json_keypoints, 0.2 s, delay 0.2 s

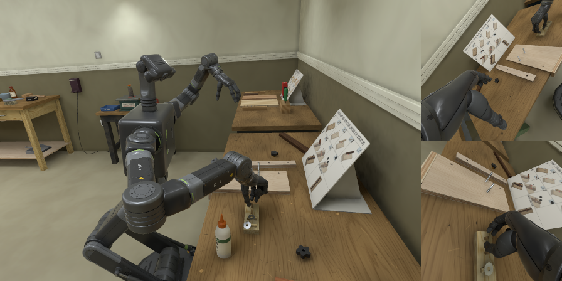R 414 -248 909, 1 -2 -100, 59 80 -1, 22, tips 15 28 124, 24 65 126, 6 65 125, -10 40 66, -22 39 60. L 348 299 1164, 0 0 -100, -82 57 0, 96, tips 15 12 123, 21 -106 124, 4 -106 125, -13 -107 122, -28 -104 102. Base. Camera 334 -1044 1466, -6 93 -37, 100 4 -7
{"right": {"points": [413.1, -246.1, 1029.2, 402.0, -264.8, 909.3, 426.8, -231.2, 909.1], "thumb": [15.4, 28.4, 124.4], "index": [23.8, 65.1, 125.7], "middle": [6.4, 65.1, 125.4], "ring": [-10.4, 40.1, 66.4], "little": [-21.6, 39.3, 60.0]}, "left": {"points": [347.4, 299.1, 1284.4, 300.1, 331.9, 1164.2, 395.5, 266.0, 1164.7], "thumb": [15.0, 12.0, 123.1], "index": [21.1, -105.7, 124.2], "middle": [4.0, -106.2, 125.3], "ring": [-12.5, -106.9, 121.5], "little": [-28.1, -104.4, 102.2]}, "base": [0.0, 0.0, 0.000]}

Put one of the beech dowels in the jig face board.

{"right": {"points": [412.9, -245.5, 1015.0, 401.7, -264.2, 895.2, 426.5, -230.6, 894.9], "thumb": [15.2, 27.7, 123.6], "index": [23.8, 65.0, 125.7], "middle": [6.4, 65.0, 125.5], "ring": [-10.5, 40.2, 66.3], "little": [-21.2, 39.3, 60.3]}, "left": {"points": [347.7, 299.2, 1284.5, 300.4, 332.0, 1164.2, 395.9, 266.1, 1164.8]}}
